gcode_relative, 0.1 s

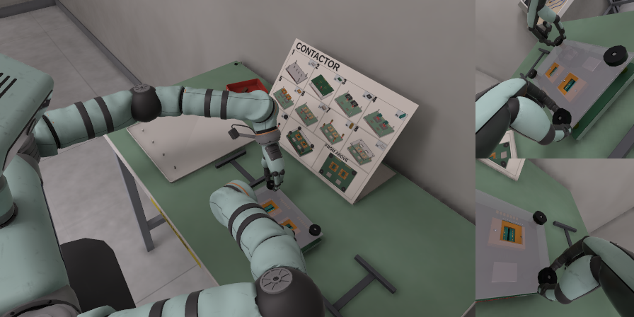R 512 -155 918, 0 0 -100, 79 -61 0, 12, tips 13 22 104, 13 56 105, 6 38 53. L 617 21 917, 0 -1 -100, 6 100 -1, 12, tips 13 -23 104, 13 -56 105, 6 -38 53. Base. Camera 211 -488 1647, 36 61 -70, 86 -51 0

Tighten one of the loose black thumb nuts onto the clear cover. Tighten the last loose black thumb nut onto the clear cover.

T1 G91 G1 X0.0 Y0.0 Z0.0 A0.0 B0.0 C0.0 S0.0
T2 G91 G1 X0.4 Y0.5 Z0.5 A0.1 B-0.1 C-0.1 S0.0
T2 M100 (thumb) 0.1 0.9 0.8
T2 M100 (index) 0.5 1.1 -0.3
